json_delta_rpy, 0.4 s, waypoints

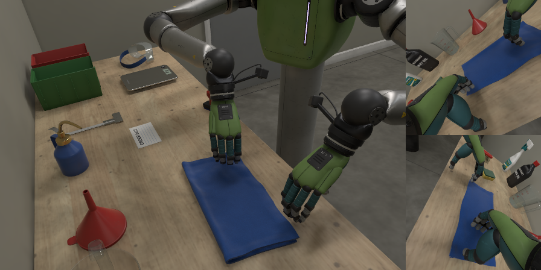R 505 93 965, -11 -12 -99, 67 73 -16, 54, tips 15 12 124, 21 82 125, 4 81 125, -13 82 122, -27 84 110. L 532 323 958, -8 3 -100, -93 35 8, 80, tips 15 1 125, 21 -94 125, 4 -94 125, -12 -95 122, -28 -96 107. Camera 987 522 1476, -55 -61 -58, -70 71 -9

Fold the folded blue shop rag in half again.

{"right": {"position": {"x": 17.0, "y": 5.6, "z": 22.0}, "rotation": {"roll": 3.2, "pitch": -2.8, "yaw": 4.0}, "grip": 0.61, "thumb": {"thumb_x": 0.0, "thumb_y": -1.6, "thumb_z": 0.0}, "index": {"index_x": 0.0, "index_y": 2.8, "index_z": 0.0}, "middle": {"middle_x": 0.0, "middle_y": 3.0, "middle_z": 0.0}, "ring": {"ring_x": 0.0, "ring_y": 1.2, "ring_z": 0.0}, "little": {"little_x": 0.0, "little_y": 2.5, "little_z": 0.0}}, "left": {"position": {"x": 4.6, "y": 52.7, "z": 23.5}, "rotation": {"roll": 0.0, "pitch": 0.1, "yaw": 0.0}, "thumb": {"thumb_x": 0.1, "thumb_y": -0.1, "thumb_z": 0.0}, "index": {"index_x": 0.3, "index_y": -0.7, "index_z": 0.4}, "middle": {"middle_x": -0.1, "middle_y": -0.6, "middle_z": 0.0}, "little": {"little_x": 0.1, "little_y": 0.5, "little_z": 0.0}}}
